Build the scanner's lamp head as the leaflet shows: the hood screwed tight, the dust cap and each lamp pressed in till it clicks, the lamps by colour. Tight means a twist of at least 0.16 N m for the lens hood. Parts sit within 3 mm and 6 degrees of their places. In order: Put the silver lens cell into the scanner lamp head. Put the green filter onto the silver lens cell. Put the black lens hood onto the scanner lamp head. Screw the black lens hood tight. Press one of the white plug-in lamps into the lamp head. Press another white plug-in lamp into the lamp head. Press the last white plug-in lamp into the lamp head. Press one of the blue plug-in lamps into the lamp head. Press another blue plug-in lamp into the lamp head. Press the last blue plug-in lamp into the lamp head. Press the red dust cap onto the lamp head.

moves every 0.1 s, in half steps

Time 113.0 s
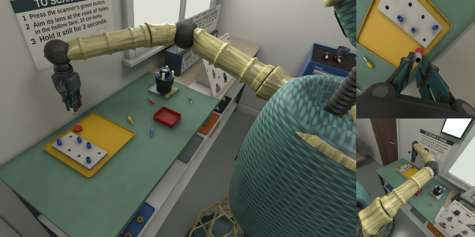C541 R407642425499600500401499510015e518575472

R562480584499474498500
R563484585500474497500
R563486585500476497500e565502566
R563486585499476498500
R563488585499476498500
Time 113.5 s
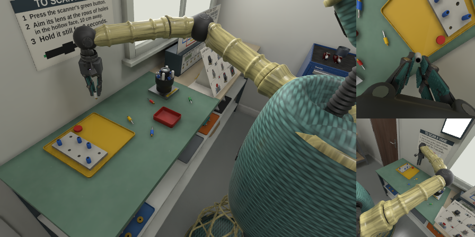C541 R424637447499600500401499486015e537574492

R565486587500474497500
R563488585500474497500
R562488584502476499500
R560486585500476500500
R562484584499476498500
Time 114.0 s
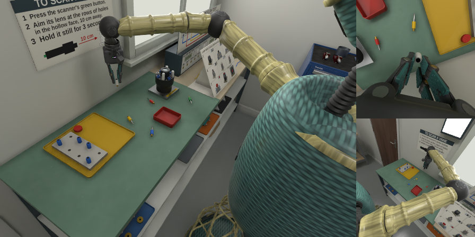C541 R441633471499600500407499463015e557573505

R563484585500476497500e570508538
R563486585502474499500
R562488584500474500500
R564486582499476498500
R562486584500476497500
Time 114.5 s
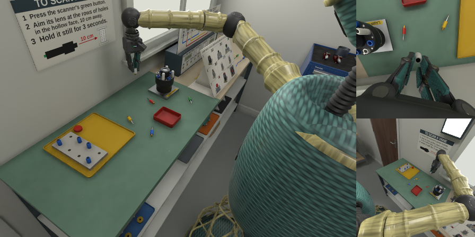C541 R459629495500600499419499442015e578574515

R561484582502476499500
R561484582502476499500e566512520
R562486584500476500500e565514519
R562494584500474500500
R557506578500476500500
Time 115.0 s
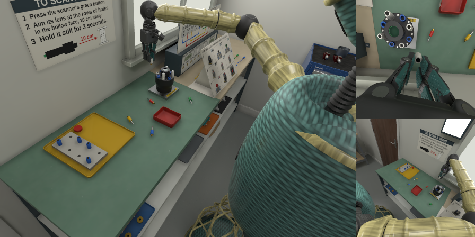C541 R476626518500600499434499424015e596577520

R543536555502480499500
R524562529502486499500
R507566512502492499500
R501554502
R500536497
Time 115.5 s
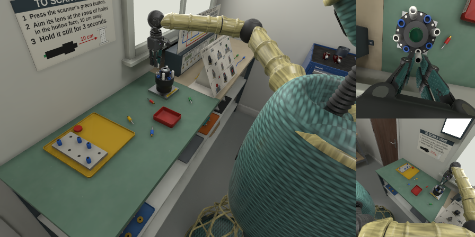C541 R482640527501600500444500417015e602582522

R500520497
R500508497
hold
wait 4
R499498498
hold
